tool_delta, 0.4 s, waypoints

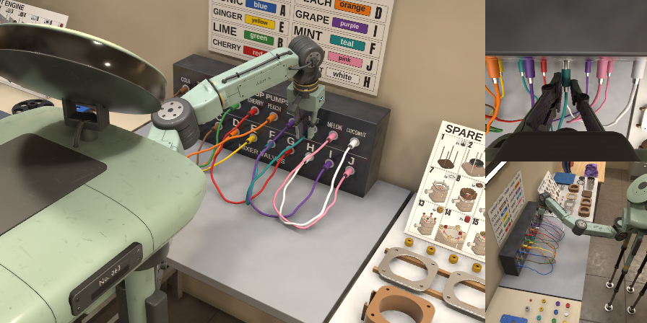R 204 744 1378, 12 97 20, 85 0 -53, 15. Base. Camera 923, 2 52 85, 100 -4 0

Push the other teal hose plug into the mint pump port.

R512500504500501500485 B500500500
